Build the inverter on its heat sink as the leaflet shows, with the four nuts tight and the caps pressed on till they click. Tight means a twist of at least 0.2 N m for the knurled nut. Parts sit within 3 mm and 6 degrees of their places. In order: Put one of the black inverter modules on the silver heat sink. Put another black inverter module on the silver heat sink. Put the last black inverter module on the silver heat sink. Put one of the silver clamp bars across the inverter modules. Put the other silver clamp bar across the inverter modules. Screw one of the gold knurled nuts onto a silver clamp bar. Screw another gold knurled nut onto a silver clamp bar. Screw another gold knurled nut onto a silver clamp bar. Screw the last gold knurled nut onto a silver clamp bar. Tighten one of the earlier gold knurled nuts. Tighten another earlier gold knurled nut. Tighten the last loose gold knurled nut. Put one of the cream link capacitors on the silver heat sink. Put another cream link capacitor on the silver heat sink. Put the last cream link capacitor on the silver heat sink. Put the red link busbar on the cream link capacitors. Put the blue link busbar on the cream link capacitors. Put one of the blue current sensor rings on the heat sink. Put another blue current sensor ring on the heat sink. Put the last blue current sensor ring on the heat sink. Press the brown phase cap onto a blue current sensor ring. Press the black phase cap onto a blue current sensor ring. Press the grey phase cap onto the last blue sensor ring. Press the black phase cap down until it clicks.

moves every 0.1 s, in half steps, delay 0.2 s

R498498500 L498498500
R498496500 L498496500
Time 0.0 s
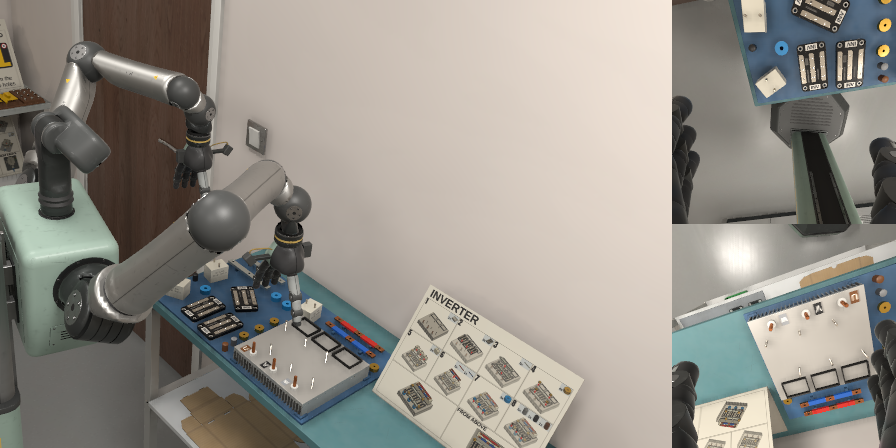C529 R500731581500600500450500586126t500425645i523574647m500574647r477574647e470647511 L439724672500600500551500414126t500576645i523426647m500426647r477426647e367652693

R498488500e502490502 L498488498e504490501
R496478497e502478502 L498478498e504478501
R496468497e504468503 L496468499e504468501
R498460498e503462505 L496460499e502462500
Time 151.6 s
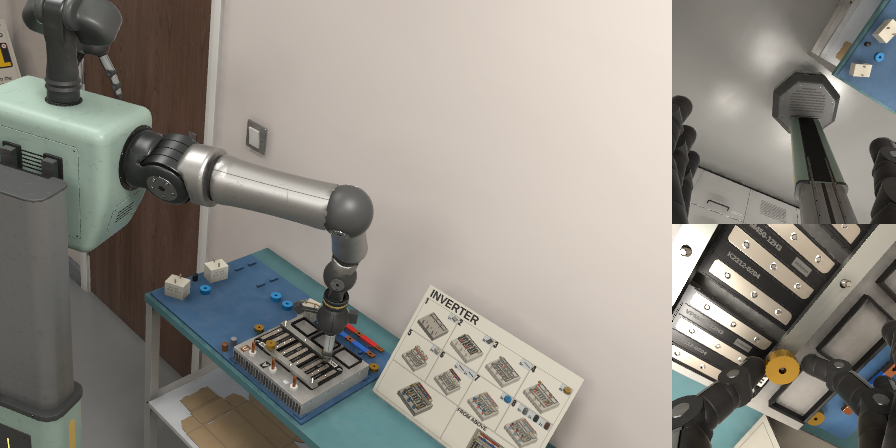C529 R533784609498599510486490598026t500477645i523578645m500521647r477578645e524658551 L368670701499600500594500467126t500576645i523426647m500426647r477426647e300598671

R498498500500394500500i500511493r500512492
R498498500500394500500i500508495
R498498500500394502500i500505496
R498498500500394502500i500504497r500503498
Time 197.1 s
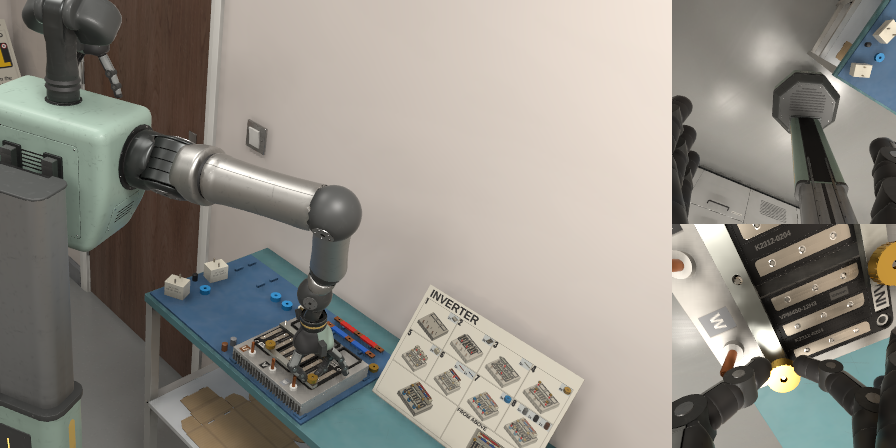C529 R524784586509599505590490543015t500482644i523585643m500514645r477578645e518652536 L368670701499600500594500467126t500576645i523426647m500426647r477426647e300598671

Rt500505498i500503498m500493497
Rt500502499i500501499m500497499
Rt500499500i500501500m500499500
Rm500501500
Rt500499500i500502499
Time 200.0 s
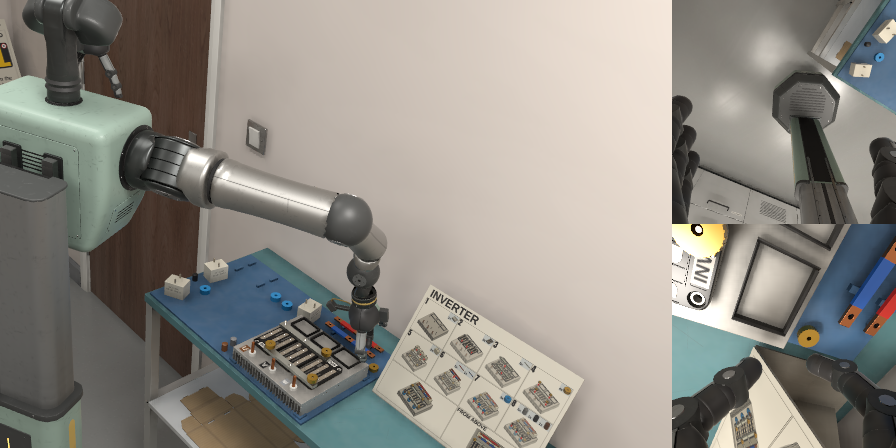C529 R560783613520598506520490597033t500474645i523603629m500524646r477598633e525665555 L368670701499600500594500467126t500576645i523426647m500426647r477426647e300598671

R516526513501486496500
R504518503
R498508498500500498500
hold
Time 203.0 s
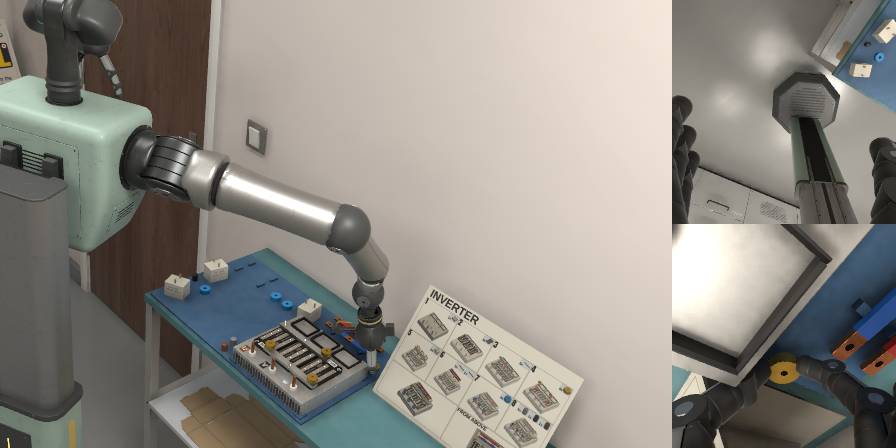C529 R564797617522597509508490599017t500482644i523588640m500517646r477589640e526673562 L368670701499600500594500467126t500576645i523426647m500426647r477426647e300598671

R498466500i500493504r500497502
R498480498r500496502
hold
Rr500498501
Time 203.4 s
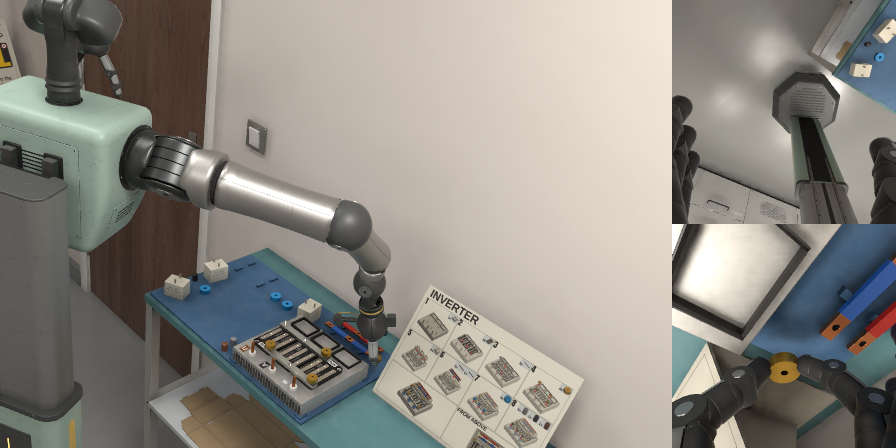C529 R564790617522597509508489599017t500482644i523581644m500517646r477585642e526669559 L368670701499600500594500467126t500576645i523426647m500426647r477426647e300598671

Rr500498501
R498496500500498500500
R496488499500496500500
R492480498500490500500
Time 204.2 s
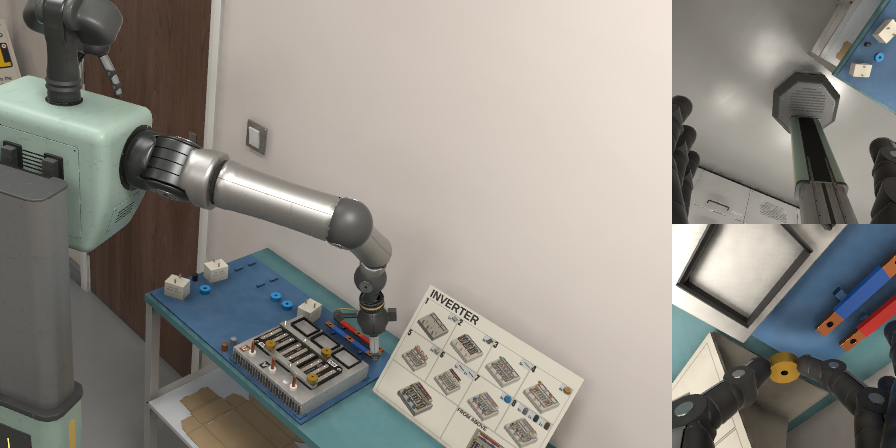C529 R562786618520597512492490599017t500482644i523579645m500517646r477581644e526666555 L368670701499600500594500467126t500576645i523426647m500426647r477426647e300598671

R457486512500408502500t500517493m500474488r500499500
R458486514500406500500t500520491m500471485r500498501
R458486514500406500500t500522490m500468483
R458486514500406502500t500524488m500465480
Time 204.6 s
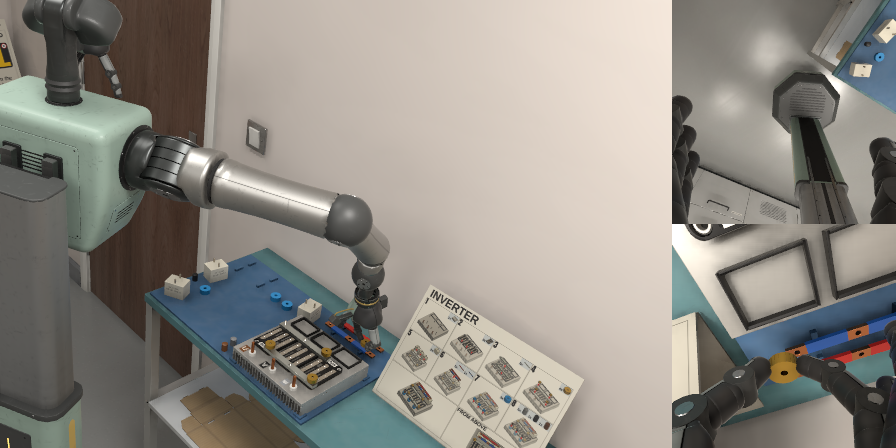C529 R554782620509597521435489575017t500482644i523579645m500516646r477579645e525663552 L368670701499600500594500467126t500576645i523426647m500426647r477426647e300598671

R457488512500406502500
R456488514502406500500
R458488514500406500500t500523489
R458488514500406500500
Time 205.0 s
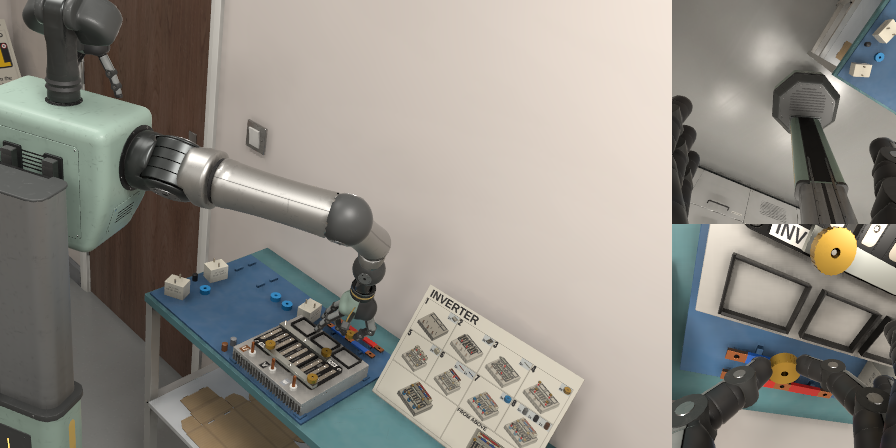C529 R545780624493597522402489514016t500483644i523579645m500516646r477578645e525663553 L368670701499600500594500467126t500576645i523426647m500426647r477426647e300598671

R456490516500406502500
R456490516500404502500e511518547
R456492518500404500500e509518555
R456492518500402500500
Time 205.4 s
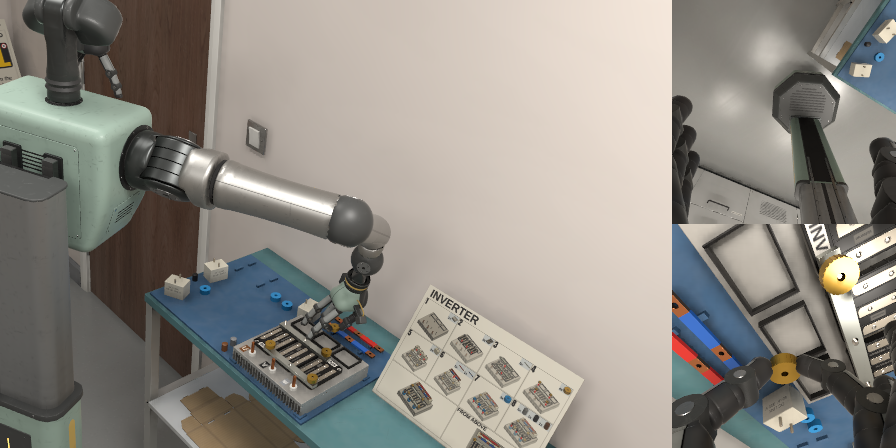C529 R535778627479597512417489446016t500483644i523579645m500516646r477578645e527668560 L368670701499600500594500467126t500576645i523426647m500426647r477426647e300598671

R454496515500404502500
R456496516500406500500
R454496515500406500500
R452496515500406500500
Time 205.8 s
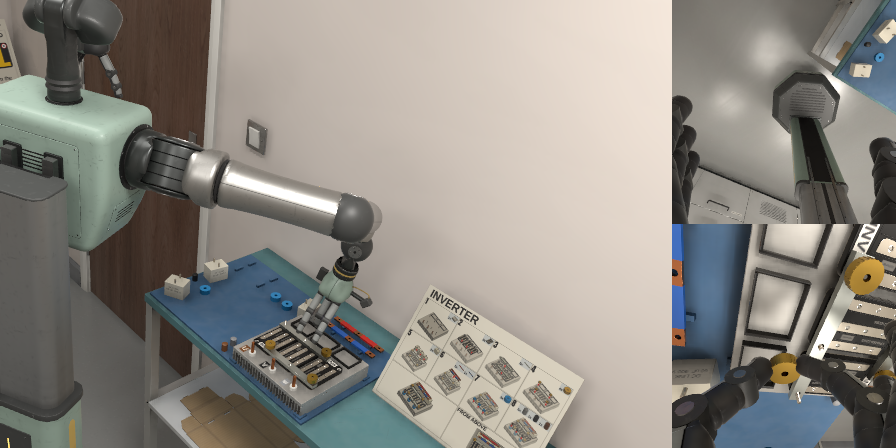C529 R526777630477597496474490404016t500483644i523579645m500516646r477578645e528672572 L368670701499600500594500467126t500576645i523426647m500426647r477426647e300598671

R454494515500406500500e500506561
R454496515500408500500e499494563
R454496515500408500500e497486563
R454498513500412500500e496478560
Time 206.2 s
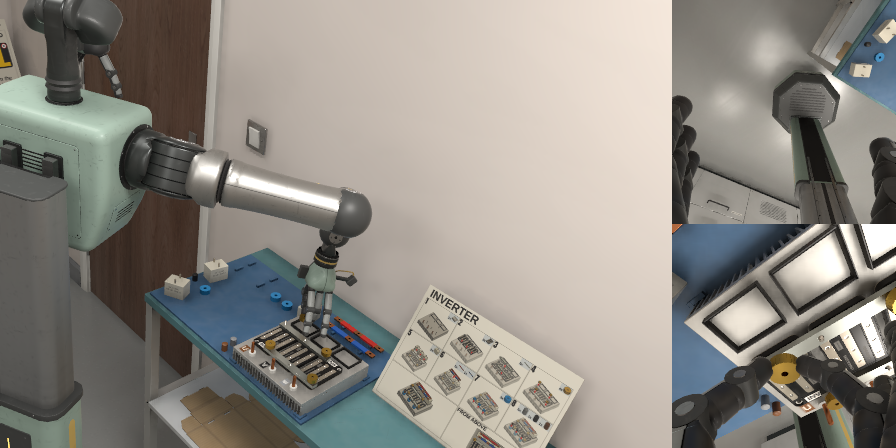C529 R517777633486597482544490411016t500483644i523579645m500516646r477578645e528673584 L368670701499600500594501467126t500576645i523426647m500426647r477426647e300598670

R462502509500426500500e495480556
R473506505498446500500e494492542
R483508503500468502500
R492508500500486502500t500521490m500468482
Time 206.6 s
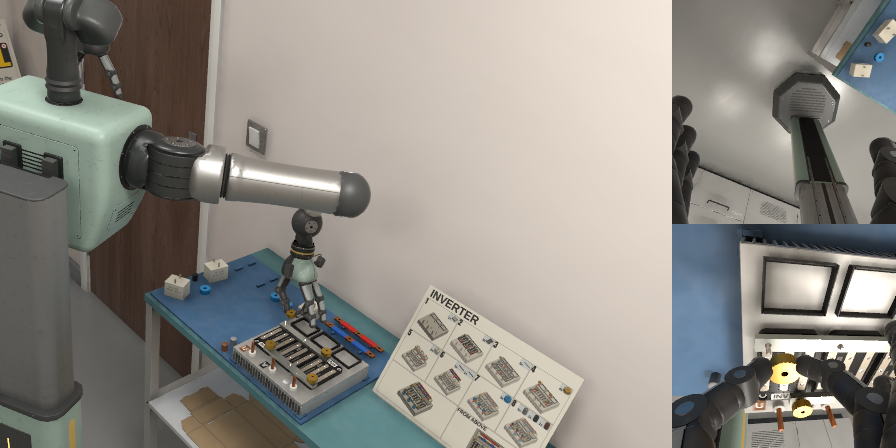C529 R508777636499597476587489452016t500483644i523579645m500516646r477578645e527669594 L368670701499600500594500467126t500576645i523426647m500426647r477426647e300598671

R496504499500496500500t500518492i500499500m500471485r500499500
Rt500512496i500498500m500479491r500498501
Rt500510497m500483493
R498498498i500499500
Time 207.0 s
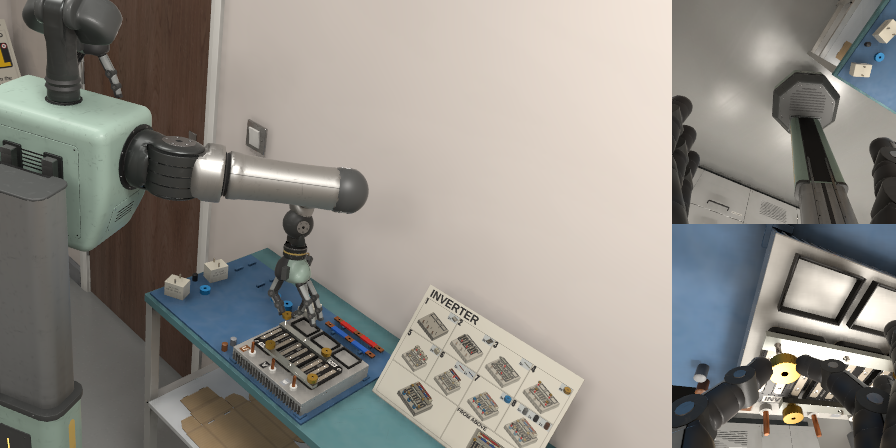C529 R507779637501597476592489462016t500482644i523578645m500516646r477577646e526670596 L368670701499600500594500467126t500576645i523426647m500426647r477426647e300598671

Rm500484493r500501499
hold
R496500497
hold
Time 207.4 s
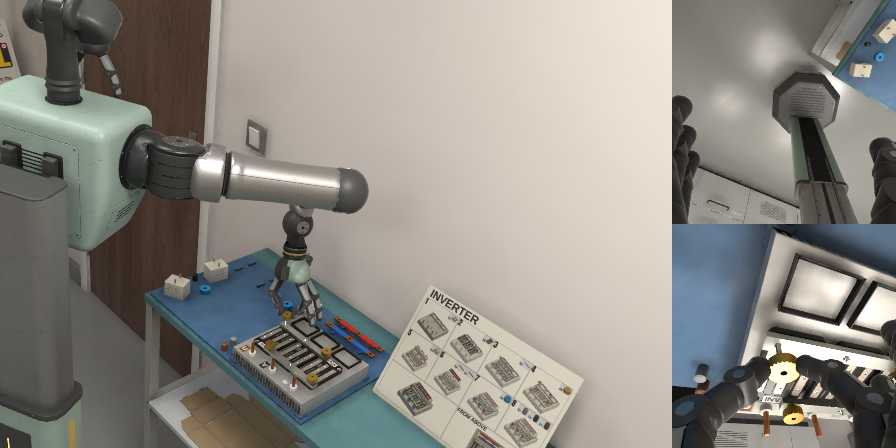C529 R507779636501597476592489461017t500481645i523577645m500516646r477576646e526670596 L368670701499600500594500467126t500576645i523426647m500426647r477426647e300598671

R495504497
R495508495
R497508495
R498508498
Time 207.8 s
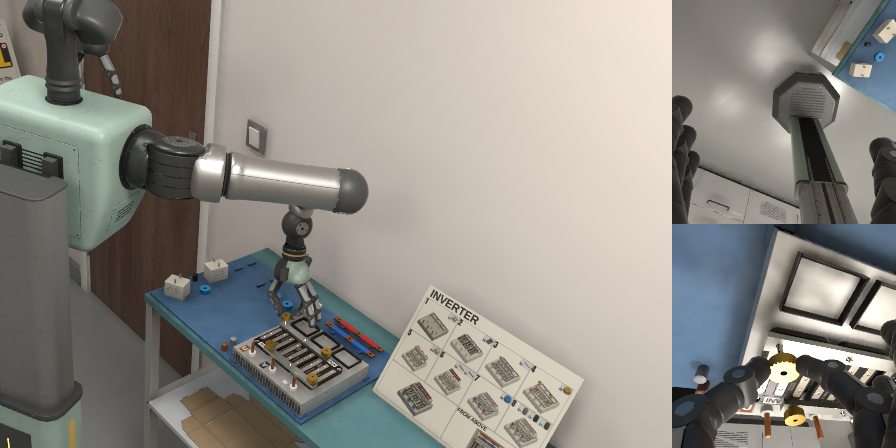C529 R506780636501597476592489461017t500481645i523577645m500516646r477577645e526670596 L368670701499600500594500467126t500576645i523426647m500426647r477426647e300598671

R498510498t500514495i500501500m500481492
Rt500516493m500477490
Rt500518492m500474488
Rt500520491m500470485
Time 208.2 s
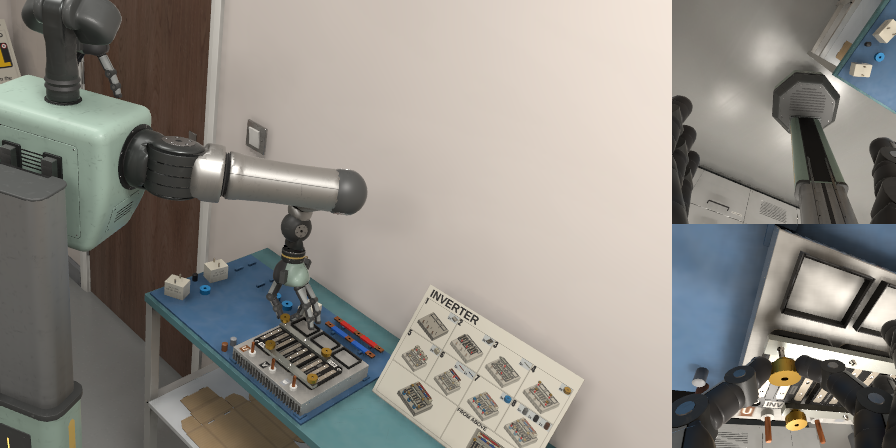C529 R506781636501597476592489461015t500482644i523578645m500516645r477577645e526671596 L368670701500600500594500467126t500576645i523426647m500426647r477426647e300598671

Rt500522489m500467482
R499500496t500523489m500466481
R499496496
R499492496
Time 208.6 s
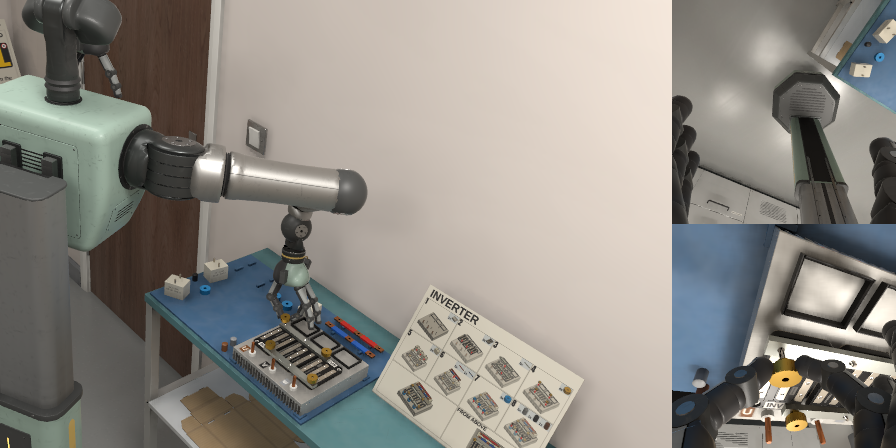C529 R506781636501597476592489461014t500483644i523578645m500515645r477577645e526671596 L368670701500600500594500467126t500576645i523426647m500426647r477426647e300598671

R498488498t500517492m500479488
R498488500t500493504i500519489m500512507r500521488
R496492499r500520488
Ri500516490r500517489
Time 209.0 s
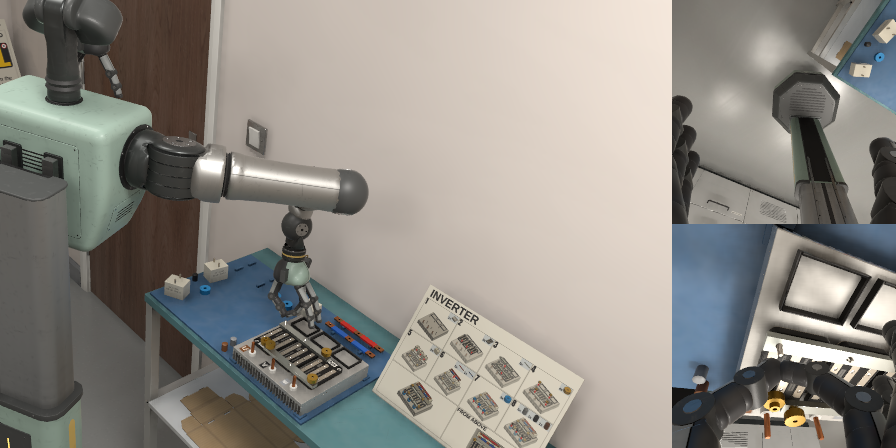C529 R506779636501597476592489461000t500490642i523582643m500504642r477582643e526670595 L368670701499600500594500467126t500576645i523426647m500426647r477426647e300598671

Ri500509493r500511492
Ri500507494
Rt500496501m500504501
Rt500482505m500518504
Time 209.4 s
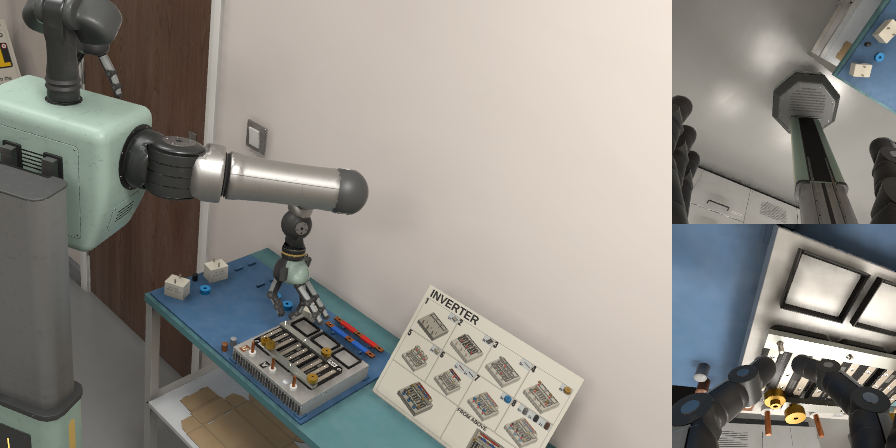C529 R506779636501597476592489461012t500484645i523600632m500514647r477602630e526670595 L368670701499600500594500467126t500576645i523426647m500426647r477426647e300598671

R498498498t500465506m500539505
Rt500450501m500548501r500502498
Rt500454496m500543496
Rt500469494
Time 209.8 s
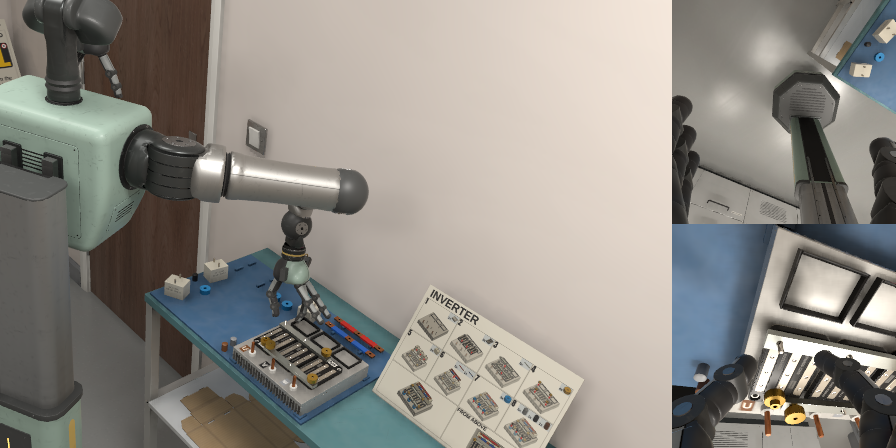C529 R506779636501597476592489461076t500455651i523602630m500548652r477601631e526670595 L368670701499600500594500467126t500576645i523426647m500426647r477426647e300598671

Rt500484495m500512496
hold
hold
R498498498500504500500t500502499m500497500r500502498
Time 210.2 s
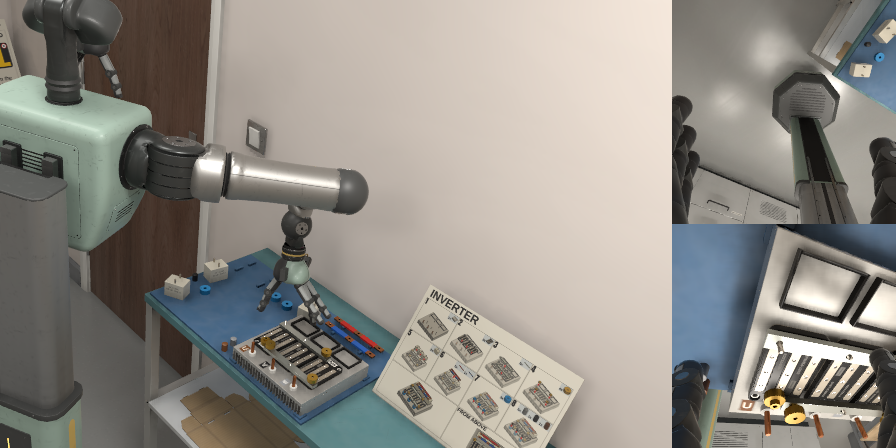C529 R506779636501597476592489461126t500426646i523602630m500573647r477601631e526670595 L368670701499600500594500467126t500576645i523426647m500426647r477426647e300598671

R497498495500510500500t500506499m500493500
R495496493502520500500t500509500m500490500
R495496493502528500500t500510499m500490499r500502498
R494496491500534500500t500509499m500490499
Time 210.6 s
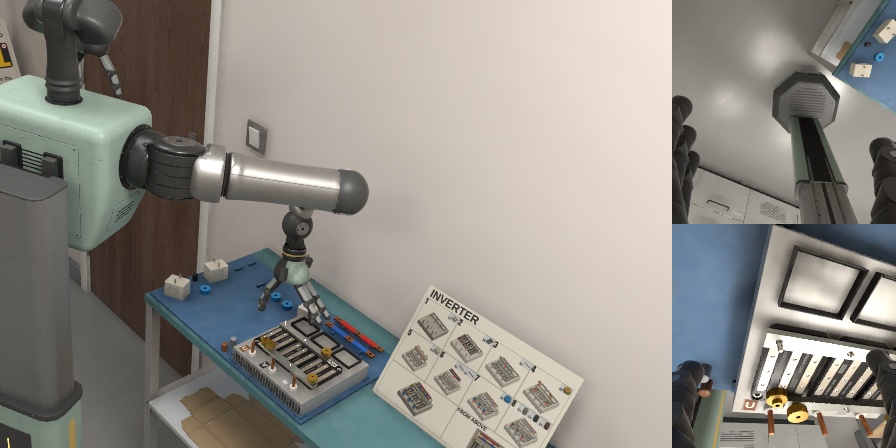C529 R506779635499597477588490454118t500431645i523602630m500566647r477601631e527670594 L368670701499600500594500467126t500576645i523426647m500426647r477426647e300598671

R494494491500536500500t500508499m500490499
R494494491502536498500t500506500m500490500
R492496490502538500500t500506500m500489500
R492496488500538500500t500507500m500489498
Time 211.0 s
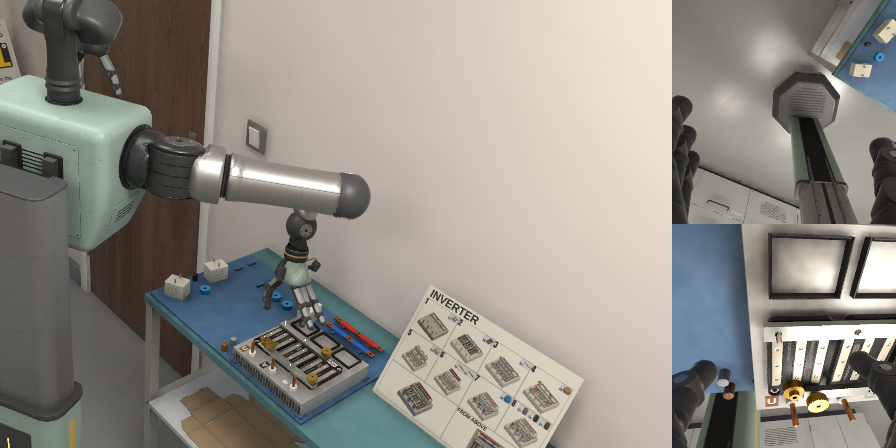C529 R505778634493597478573490432095t500441645i523602630m500554646r477600631e527670589 L368670701499600500594500467126t500576645i523426647m500426647r477426647e300598671

R494494489500538500500t500508500m500488494
R494494491502538500500t500509500m500489490
R494496491502538500500t500509499m500490487
R492496490500538500500t500509496m500490490
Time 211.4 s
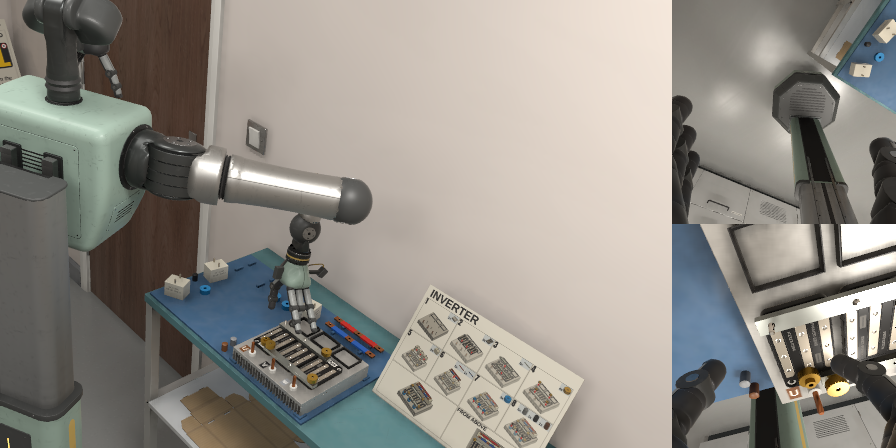C529 R504777632487597482550491414072t500448645i523602630m500538641r477600631e528670583 L368670701499600500594500467126t500576645i523426647m500426647r477426647e300598671

R492494488500538498500t500509492m500490494
R492494490502538498500t500509490m500497498
R492496488502538500500t500509487m500497499
R492496488500538500500t500509490m500498500
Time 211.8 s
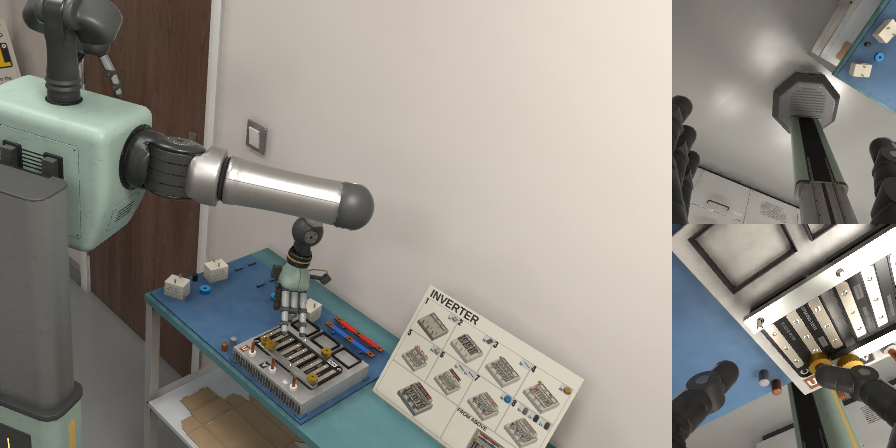C529 R502777630483598487522491403049t500460639i523602630m500527631r477600631e528669577 L368670701499600500594500467126t500576645i523426647m500426647r477426647e300598671

R494494491500538498500t500509494
R494494491502538498500t500504501m500498499
R492496490502536500500i500499501m500489496r500500499
R492496488500536500500t500496500i500501499m500499500r500503498
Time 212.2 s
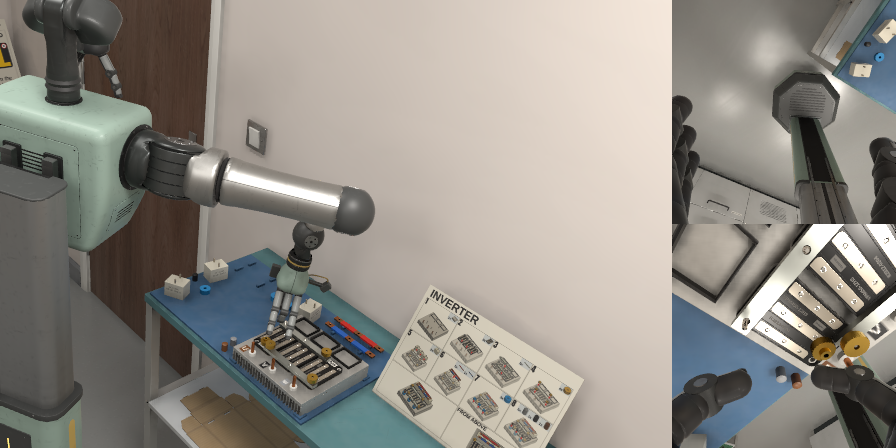C529 R501776628480598494493492401037t500470629i523602630m500525630r477600631e528668570 L368670701499600500594500467126t500576645i523426647m500426647r477426647e300598671

R492496490500538498500t500500499
R492496490500538498500t500502498m500504502
R492496490502538498500t500504499i500502498m500503501
R492496490502538500500
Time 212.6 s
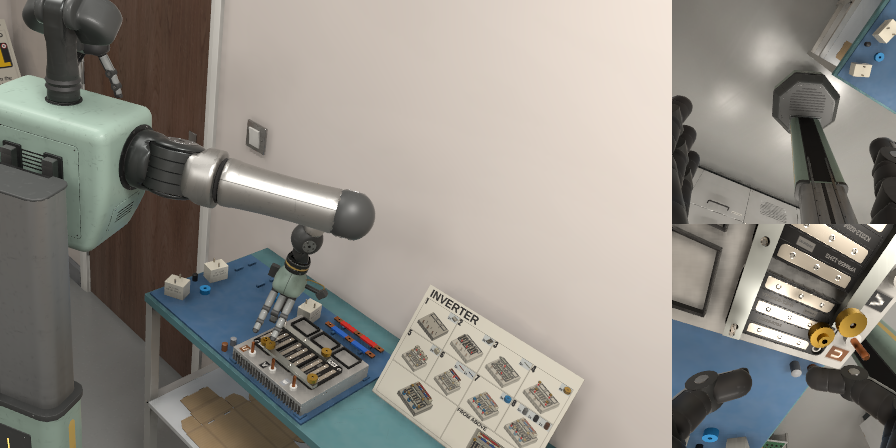C529 R500776626480598499465492407036t500470629i523601631m500524630r477601631e527667564 L368670701499600500594500467126t500576645i523426647m500426647r477426647e300598671

R492498488500538500500r500502498
R492498488500538498500
R492498490500538498500t500501500
R492498490500538498500
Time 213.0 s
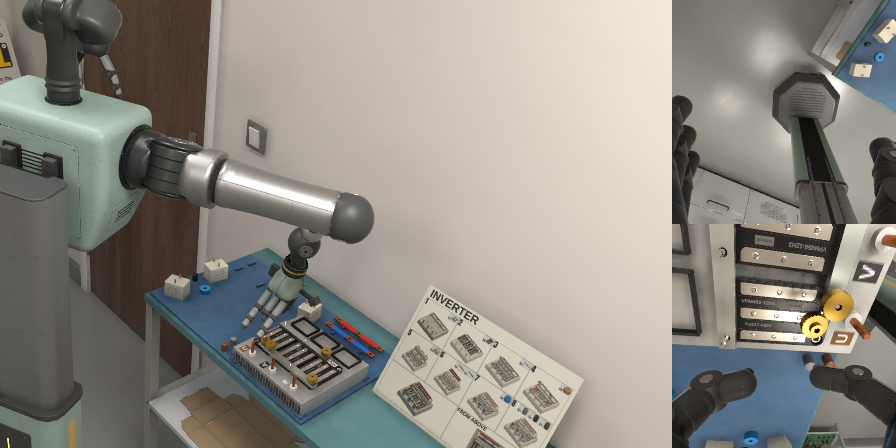C529 R499775624481598506439493421035t500472629i523601631m500525630r477601631e526665558 L368670701499600500594500467126t500576645i523426647m500426647r477426647e300598671

R492496490500536498500
R490496490500536500500
R490498490500538500500r500503497
R492498488500538498500
